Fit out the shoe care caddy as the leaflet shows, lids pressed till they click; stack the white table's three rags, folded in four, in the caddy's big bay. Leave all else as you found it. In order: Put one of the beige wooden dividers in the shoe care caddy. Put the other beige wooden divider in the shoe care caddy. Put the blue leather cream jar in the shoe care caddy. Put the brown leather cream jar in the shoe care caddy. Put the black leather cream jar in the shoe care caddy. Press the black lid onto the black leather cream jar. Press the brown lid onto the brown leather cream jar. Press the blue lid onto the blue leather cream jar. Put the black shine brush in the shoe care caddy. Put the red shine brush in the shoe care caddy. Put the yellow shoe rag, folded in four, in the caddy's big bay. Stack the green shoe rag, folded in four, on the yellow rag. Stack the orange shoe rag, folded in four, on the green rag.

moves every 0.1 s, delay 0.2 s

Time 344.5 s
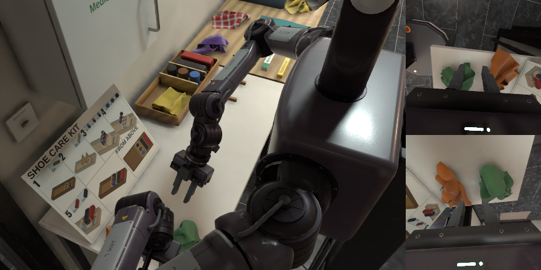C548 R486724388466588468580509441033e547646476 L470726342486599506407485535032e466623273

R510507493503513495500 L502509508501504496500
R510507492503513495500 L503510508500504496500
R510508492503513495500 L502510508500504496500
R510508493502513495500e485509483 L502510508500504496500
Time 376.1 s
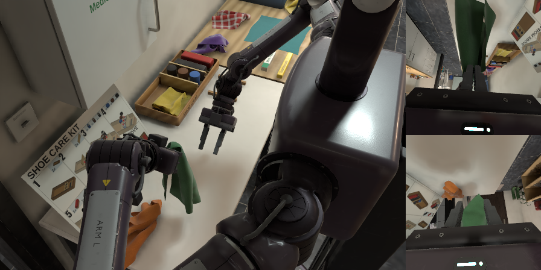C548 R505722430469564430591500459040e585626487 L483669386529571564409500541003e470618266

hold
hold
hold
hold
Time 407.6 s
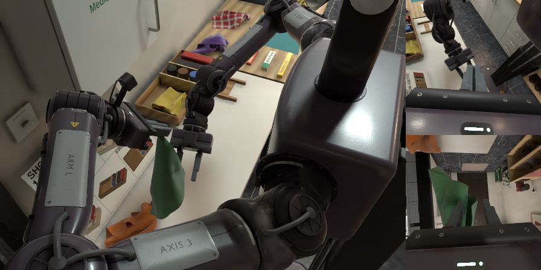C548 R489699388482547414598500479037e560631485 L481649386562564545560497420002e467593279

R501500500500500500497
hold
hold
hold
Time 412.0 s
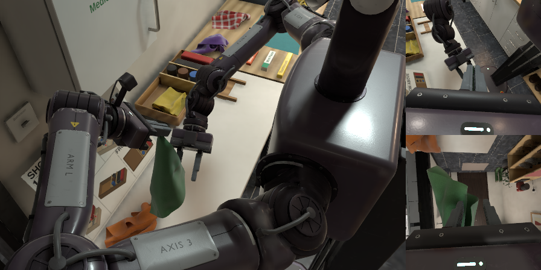C548 R489699388482546413598500479037e561631485 L481649386562564545560497420002e467593279

hold
hold
R501500500501500500503
R501500500501500500503
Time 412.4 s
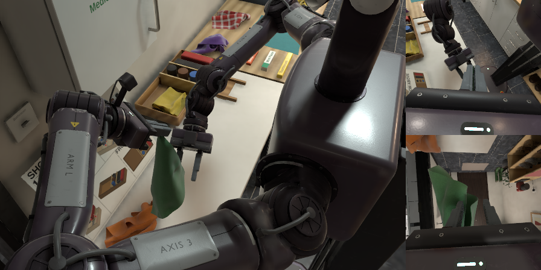C548 R489699388482546413598500479037e561631485 L481649386562564545560497420002e467593279

R501499499500500500503
R501499499500500500503
R501500499500500500503
R501500499500500500497
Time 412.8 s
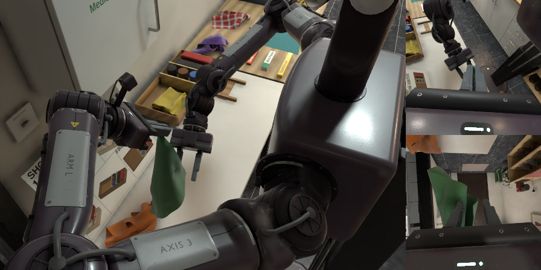C548 R489699388482547414598500479037e560631485 L481649386562564545560497420002e467593279

hold
R501499500
hold
hold
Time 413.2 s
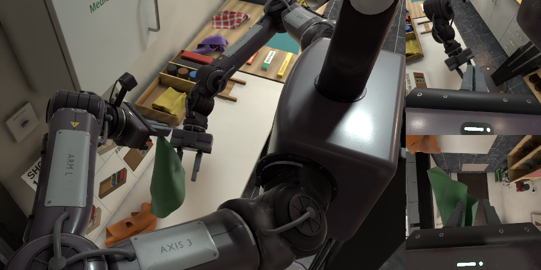C548 R489699388482547414598500479037e560631485 L481649386562564545560497420002e467593279

hold
R501499499500500501503
R501499499500500501503
R501500500500500500503
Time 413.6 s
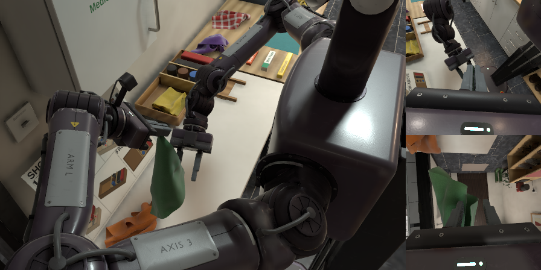C548 R489699388482547414598500479037e560631485 L481649386562564545560497420002e467593279

R501500500500500500503
R501500499500500500503
R501499499500500500497
hold
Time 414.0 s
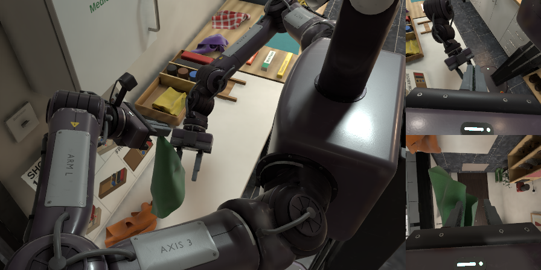C548 R489699388481547414598500479040e561631485 L481649386562564545560497420002e467593279

hold
hold
hold
hold
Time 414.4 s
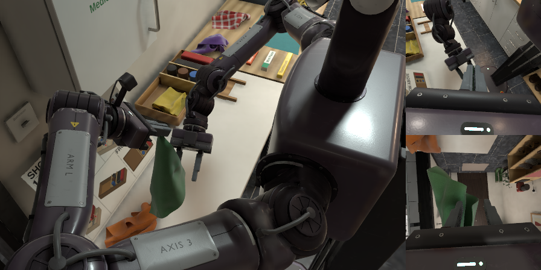C548 R489699388482547414598500479040e561631485 L481649386562564545560497420002e467593279

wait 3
R501500500500500500503
R501500500500500500503
R501499500500500500503
R502498502500500500503
R502496505500500500503
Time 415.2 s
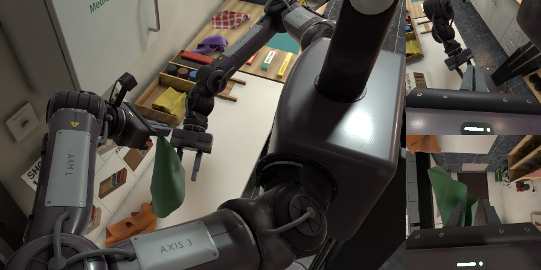C548 R489699388482547414598500479037e561631485 L481649386562564545560497420002e467593279

R502496506500500500496
R502496505
R503498502500500500495
hold
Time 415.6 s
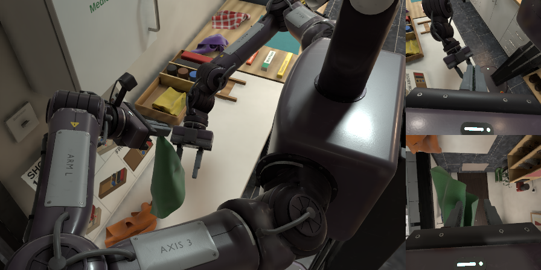C548 R490698390482547414598500479040e562630486 L481649386562564545560497420002e467593279

R502500499500500500495
hold
R501499500500500500495
hold
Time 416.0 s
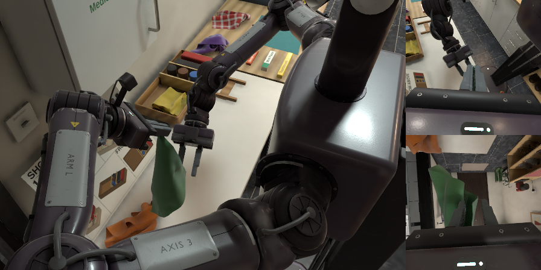C548 R490697390482547414598500479030e563630486 L481649386562564545560497420002e467593279

R501500500500500500495
hold
R501499499500500500497
Re497496500
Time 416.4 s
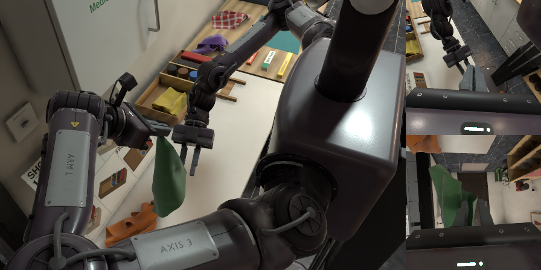C548 R490697391482547414598500479020e563630486 L481649386562564545560497420002e467593279

hold
hold
hold
hold
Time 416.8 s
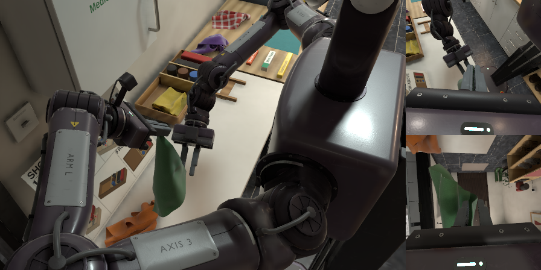C548 R490697390482547414598500479017e563629486 L481649386562564545560497420002e467593279

hold
R500501497
R500502494
R500503494
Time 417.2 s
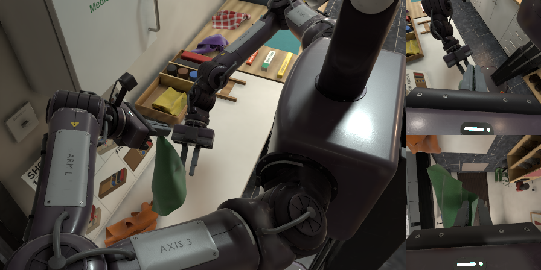C548 R490697390482547413598500479017e563629486 L481649386562564545560497420002e467593279

R500502494
R500501496
hold
hold
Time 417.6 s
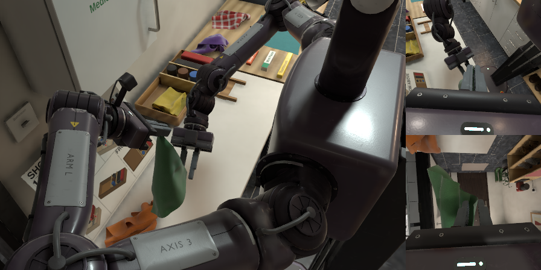C548 R490698388482547413598500479017e561630486 L481649386562564545560497420002e467593279

R501500500500500500495
hold
hold
hold
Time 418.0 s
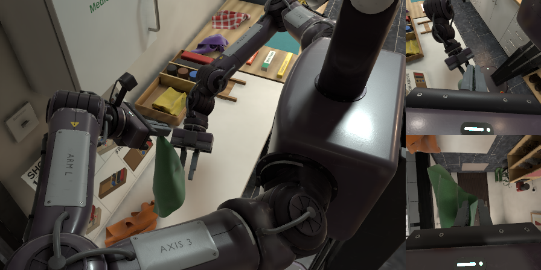C548 R490699388482547414598500479017e560630486 L481649386562564545560497420002e467593279

R501499499
R501499499500500501496
hold
R501500500500500500497
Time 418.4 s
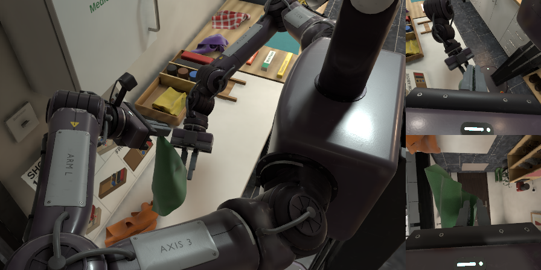C548 R490699388482547413598500479012e560630485 L481649386562564545560497420002e467593279

hold
hold
R501499499
R501499499500500500497
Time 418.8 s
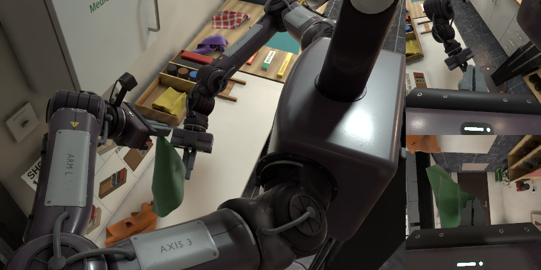C548 R490699388481547413598500479002e561630485 L481649386562564545560497420002e467593279

hold
hold
R501499500500500500504
hold
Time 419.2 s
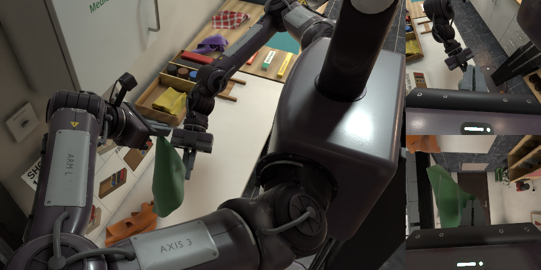C548 R490699388482547413598500479002e560630485 L481649386562564545560497420002e467593279

hold
R501500499
hold
hold
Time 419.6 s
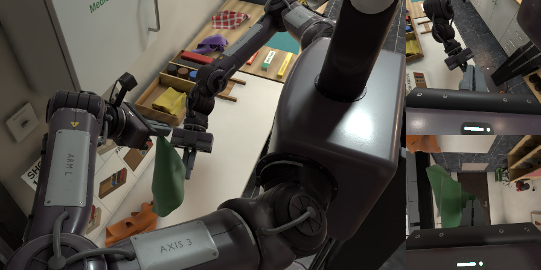C548 R490699388482546413598500479002e561630486 L481649386562564545560497420002e467593279

R501499501501500500500 L501500498499499499500
R501498503502501500500 L500501497497496497500
R501497505502502500500 L499503496495492495500
R502496507502503500500 L499504495493490494500
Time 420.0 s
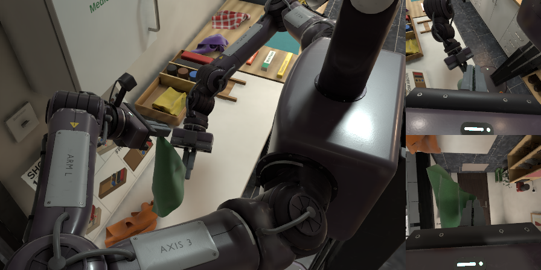C548 R490699388481547414598500479002e561630486 L481649386563564545562495421002e467593279

R501496509503504500500 L498504494491488492500
R501495510504504500500 L498505494491487491500
R501495510504504499500 L498506494491487492500
R502496509503503499500 L497505493491488492500
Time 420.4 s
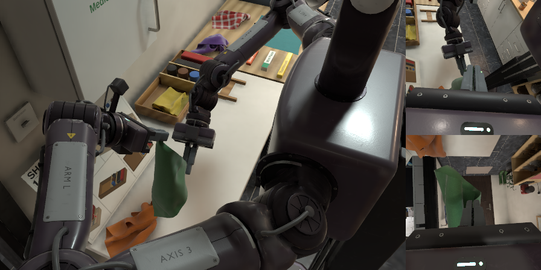C548 R490697392477551417597501474002e564628487 L480651384562563547572479434002e467596276

R502496509503503500500 L497505493491488492500
R501496510504504500500 L498505494490487492500
R502496509504504499500 L499505494490487491500
R501496510503504499500 L498506493491487491500
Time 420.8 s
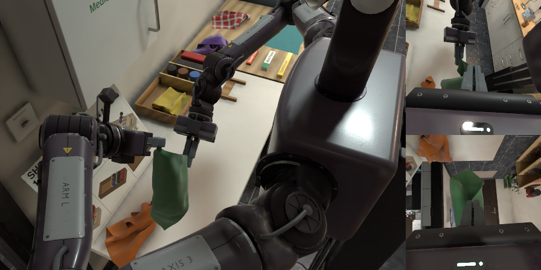C548 R490695397473555421595502469002e569626487 L478653381560562551579461453002e468599273

R501495509503504500500 L497506493491487492500
R501495509503503500500 L497505494491488492500
R501495509503503499500 L498506495491488491500
R501495507503502499500 L497507495491487491500
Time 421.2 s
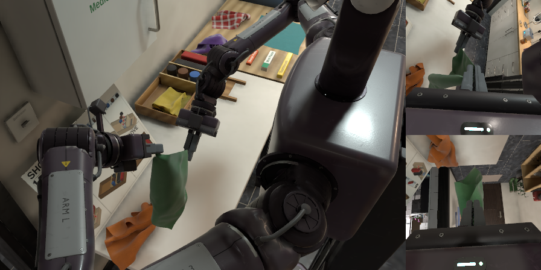C548 R490694401469560426593503463002e573624488 L477656379558561553580445477002e469602269

R501494506503501499500 L498508494492488490500
R500493505503501498500 L498508494492488489500
R500494504503501498500 L498509495492488489500
R500494504503500499500 L498509495492488490500e502503496
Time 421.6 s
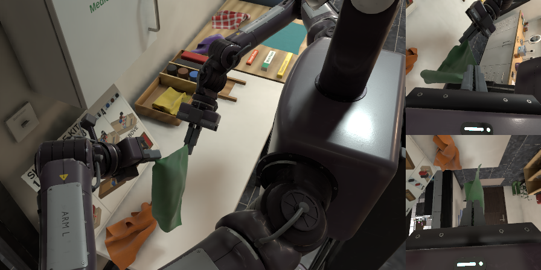C548 R490691404468563429592502461002e575622488 L475660377557560556573431499002e471605267

R500493504503500498500 L498509495492488490500
R501493504503500498500 L498508496492488490500
R500493504503500499500 L498509495492488490500
R500494504503501498500 L497508495492488490500
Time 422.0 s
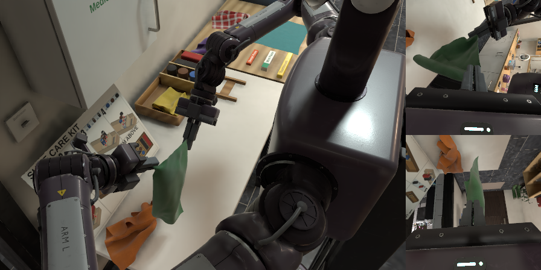C548 R490689406470568433592502461002e575620488 L474664375556558560558422521002e472608264

R500494504503501498500 L498508495492489490500
L499505497495493494500
R501498501
hold
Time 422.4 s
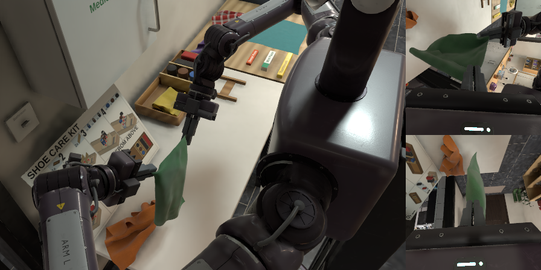C548 R489686408471571436592501460002e574619488 L472668373554557562541418539002e474611262

L501499500500500500500
hold
R501500499
hold
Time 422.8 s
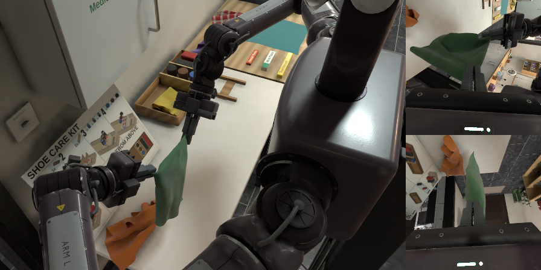C548 R490686409471571436592501460002e574619488 L472668373554557562540418540002e474611262

hold
hold
hold
hold
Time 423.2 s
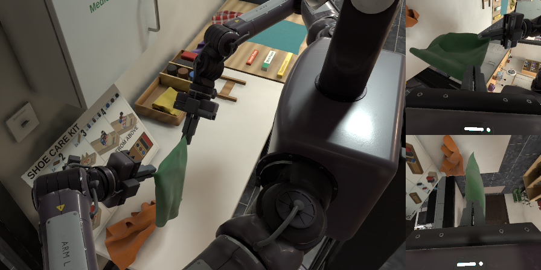C548 R489686408471571436592501460002e574619488 L472668373554557562540418540002e474611262

R501497502501500499500 L500504498497495495500
R500494504503500499500 L499508496493489490500
R500493504503501499500 L498509494492487489500
R500493504503501498500 L497508495492488490500
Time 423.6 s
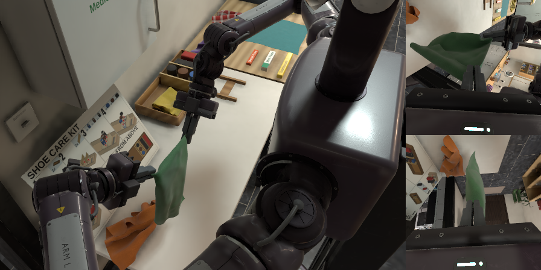C548 R489685409472572437592501460002e574618488 L472669372553556563533417545002e474611261

R500493505503500498500 L498509495492488490500
R500493505503500498500 L498510496492488489500
R500493503503501498500 L499510499492489489500
R499492502503500499500 L499511501493489489500
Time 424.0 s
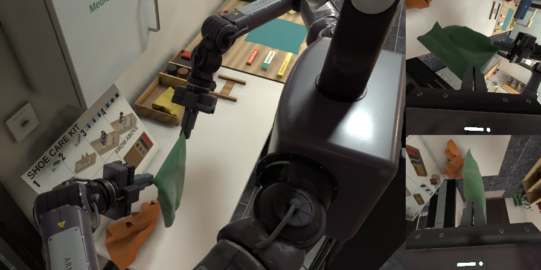C548 R489682411473576440591500460002e573617488 L471674370550555566510420559002e476614259

R499491502503500499500 L501512502493488488500
R499491501503500499500e492490499 L502512504493488488500
R499491500503500499500e492491500 L502512505494489488500
R499491499503500498500 L502512505494489487500
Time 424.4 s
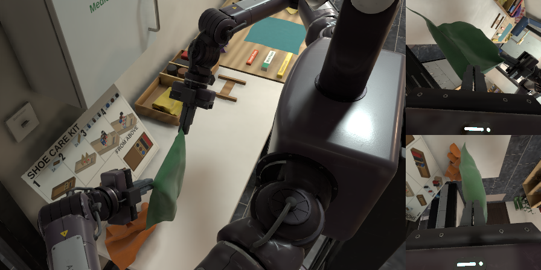C548 R488679412475579444591500459002e571615488 L470679371548554569484428568002e476616259

R499492499503500498500 L501512505494489487500
R498491500503500499500 L501512505494489488500e495504504
R498491500503500499500 L502513504493489488500e495504504
R499491500503500499500 L502512504493489488500e497505504
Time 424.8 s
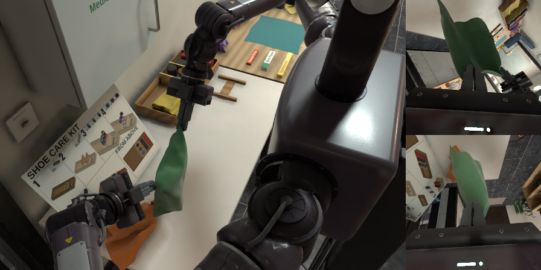C548 R487675412477582448591500459002e567611488 L470685374547551572459440569002e475619260

R499491500503500499500 L502512505494488488500
R499491500503500499500 L502512505494488488500
R499491499503500499500 L502513506494489488500
R498490499503500499500 L502513508494489488500
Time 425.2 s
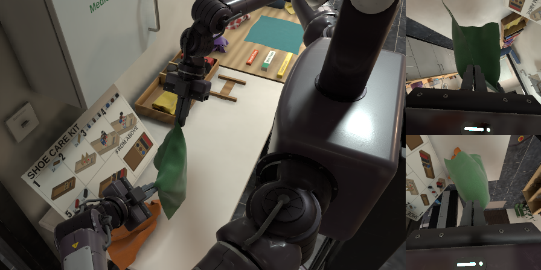C548 R486672412478585452591500459002e564609487 L471691376543550575437457565002e474621261

R498490499503500498500 L504514512494489487500
R498489498503500498500 L507515516494489487500
R498487498504500499500 L508515518495489487500
R498487498504500499500 L508515519495489487500
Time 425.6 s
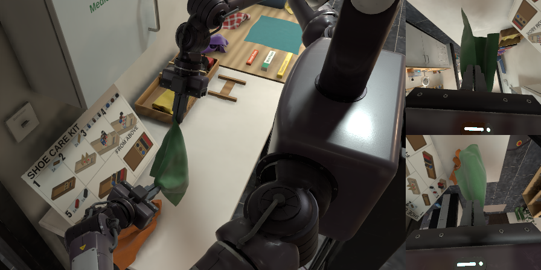C548 R485668412480587456591500459002e560606486 L472697381541549577420477556002e473625263

R498489498503501498500 L507514517496490489500
R499490498502500499500 L506511513496492492500
R500493498501500500500 L504507507497495495500
L502503503499498498500
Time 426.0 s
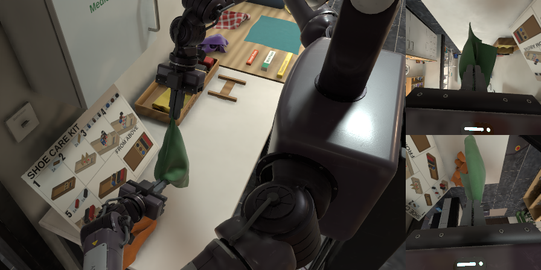C548 R483663411483590461591500459002e555602484 L475703389537547580410497544002e470631268

R501498500500500500500 L502501501
hold
hold
hold
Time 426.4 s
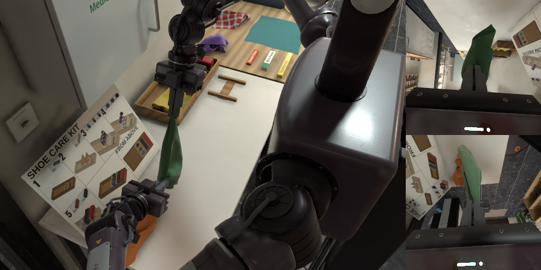C548 R483662410483591461591500459002e554601483 L475705391536547580409500541002e470633270

hold
hold
hold
hold
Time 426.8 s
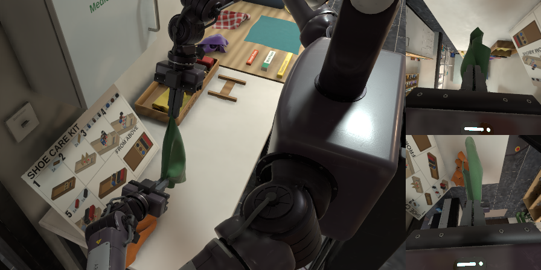C548 R483662410483591461591500459002e554601483 L475705390537547580409500541002e470633270

hold
hold
hold
hold
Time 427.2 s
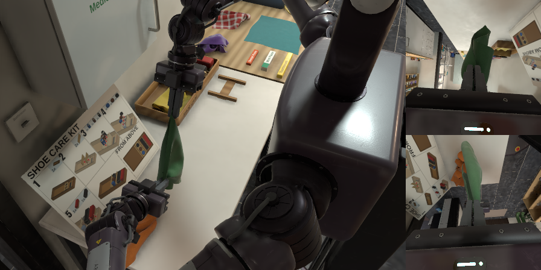C548 R483662410483591461591500459002e554601483 L475705390536547580409500541002e470633270

hold
hold
hold
hold
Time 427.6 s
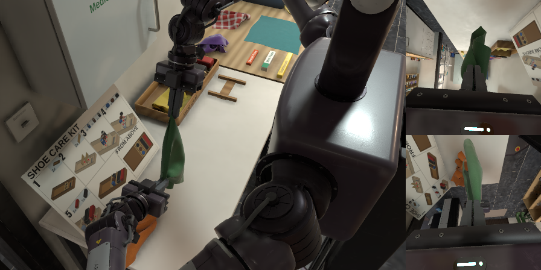C548 R483662410483591461591500459002e554601483 L475705390536547580409500541002e470633270

hold
hold
hold
hold
